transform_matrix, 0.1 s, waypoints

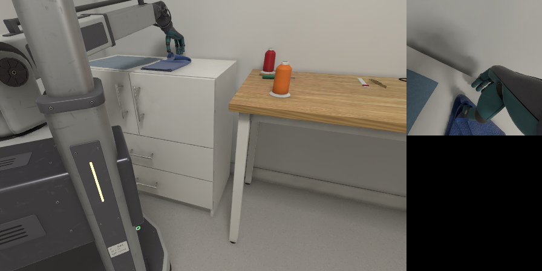R 656 -615 840, 0 1 -100, 49 -87 -1, 47, tips 15 16 122, 21 79 123, 4 78 123, -13 79 120, -28 78 107. Camera -556 -218 1013, 79 -37 -49, -43 -90 -1
matrix: 0.873 0.488 -0.003 0.656 0.488 -0.873 0.015 -0.615 0.004 -0.014 -1.000 0.840; gripper: 0.047; thumb: 0.015 0.016 0.122; index: 0.021 0.079 0.123; middle: 0.004 0.078 0.123; ring: -0.013 0.079 0.120; little: -0.028 0.078 0.107

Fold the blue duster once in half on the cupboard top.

matrix: 0.873 0.488 -0.003 0.650 0.488 -0.873 0.015 -0.609 0.004 -0.014 -1.000 0.878; gripper: 0.046; thumb: 0.015 0.017 0.122; index: 0.021 0.078 0.123; ring: -0.012 0.078 0.119; little: -0.028 0.080 0.107
